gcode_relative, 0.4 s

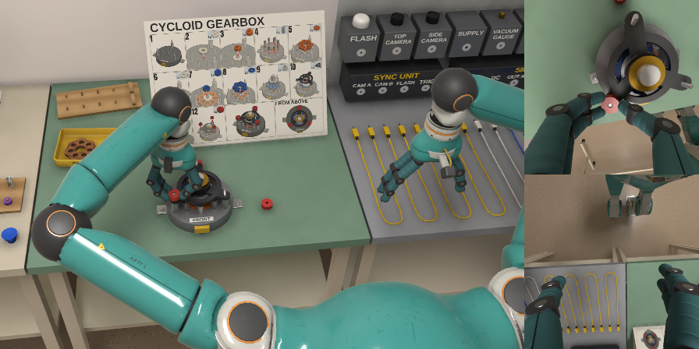R 346 -136 205, 0 0 -100, 0 100 0, 126, tips 0 -75 146, 12 74 147, -12 74 147. L 486 327 89, 1 3 -100, -31 -95 -4, 16, tips 0 17 144, 12 -16 146, -12 -15 146. Base. Camera -420 301 1081, 68 -12 -72, -13 -99 4

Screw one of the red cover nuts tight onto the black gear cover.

T2 G91 G1 X-1.1 Y1.7 Z-0.2 A0.3 B0.2 C-50.5 S1.5
